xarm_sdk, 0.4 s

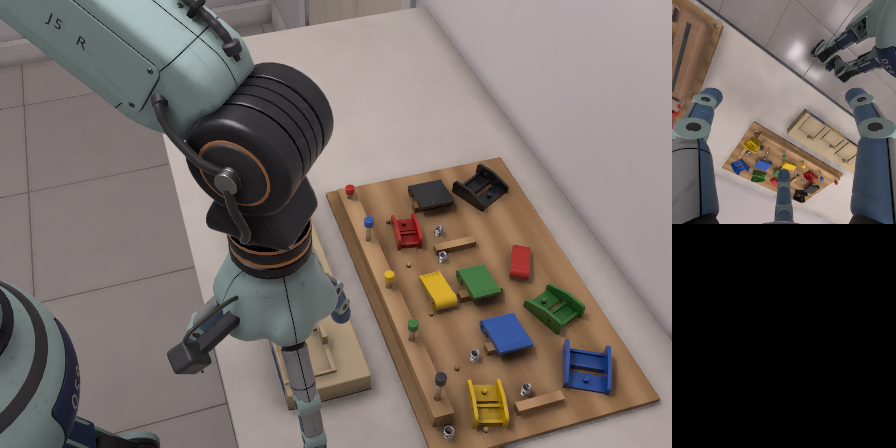R 310 -218 229, -1 -3 -100, -15 99 -3, 142, tips 0 -82 147, 71 41 147, -71 41 147. Base. Camera 273 -580 794, 16 67 -73, 97 -23 0
arm.set_servo_cartesian([309.8, -217.6, 228.7, -178.1, -0.6, -171.3])
arm.set_gripper_position(850)
arm.move_thumb(0.0, -81.8, 146.7)
arm.move_index(70.8, 40.7, 146.7)
arm.move_middle(-70.7, 40.7, 146.7)
base.move(0.0, 0.0, 0.0)

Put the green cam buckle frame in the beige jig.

arm.set_servo_cartesian([385.1, -185.9, 207.0, -176.4, -0.9, -160.9])
base.move(0.0, 0.1, 0.0)
